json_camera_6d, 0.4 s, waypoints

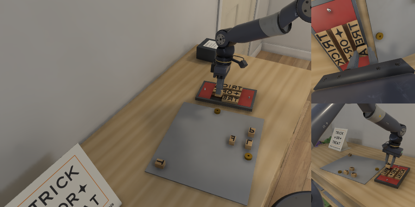R 273 -59 1132, -1 88 48, -42 43 -80, 29. Camera 1553, -7 -77 -63
{"arm": {"position": [0.273, -0.059, 1.132], "rotation": [0.909, 0.209, -0.360, -0.416, 0.431, -0.801], "gripper": 0.029}}

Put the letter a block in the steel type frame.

{"arm": {"position": [0.274, -0.055, 1.137], "rotation": [0.909, 0.203, -0.364, -0.417, 0.430, -0.801], "gripper": 0.020}}
